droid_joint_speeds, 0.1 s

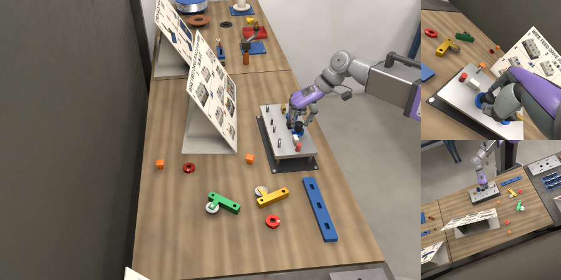R joints 68 85 101 34 -69 -68, 384 -537 112, 1 0 -100, 99 -13 1, 10, tips 15 26 122, 16 69 123, 6 34 81, -8 30 75, -18 32 65. Torso joints 708. Base. Camera 815 267 834, -12 -74 -67, -98 20 -5

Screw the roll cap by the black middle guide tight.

[0.00, 0.00, 0.000, 0.00, 0.00, 0.00, 0.89, -0.060, 0.026, 0.000, 0.061, -0.019, -0.001, 0.000, 0.000, 0.000, 0.000, 0.000, 0.000, 0.000, 0.000, 0.000, 0.000, 0.000, 0.000, 0.00]
